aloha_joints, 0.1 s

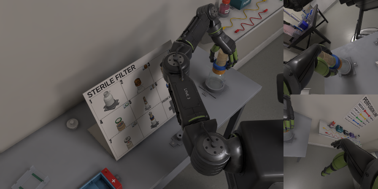R joints 104 51 -67 94 -96 91 -152, 520 -247 1111, 0 1 -100, 97 25 0, 96, tips 15 -12 123, 21 106 124, 4 106 125, -13 107 122, -28 104 102. L joints 94 14 -83 48 125 -97 -86, 534 51 954, 0 -1 -100, 58 81 0, 56, tips 16 -11 125, 21 -82 126, 3 -81 126, -13 -73 121, -28 -75 109. Torso joints 328. Base. Camera -332 417 1792, 64 -2 -76, -4 -100 0
[1.637, 0.245, -1.445, 0.839, 2.179, -1.699, -1.508, 0.58, 0.016, -0.011, 0.125, 0.021, -0.082, 0.126, 0.003, -0.081, 0.126, -0.013, -0.073, 0.121, -0.028, -0.075, 0.109, 1.814, 0.895, -1.161, 1.644, -1.683, 1.588, -2.649, 1.00, 0.015, -0.012, 0.123, 0.021, 0.106, 0.124, 0.004, 0.106, 0.125, -0.013, 0.107, 0.122, -0.028, 0.104, 0.102, 0.328, 0.000, 0.000, 0.000]

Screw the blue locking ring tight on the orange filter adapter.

[1.639, 0.421, -1.470, 1.144, 2.140, -1.389, -1.079, 0.75, 0.016, -0.001, 0.125, 0.021, -0.092, 0.126, 0.003, -0.091, 0.126, -0.013, -0.090, 0.121, -0.028, -0.088, 0.109, 1.811, 0.897, -1.161, 1.648, -1.684, 1.585, -2.647, 1.00, 0.015, -0.012, 0.123, 0.021, 0.106, 0.124, 0.004, 0.106, 0.125, -0.013, 0.107, 0.122, -0.028, 0.104, 0.102, 0.329, 0.000, 0.000, 0.000]
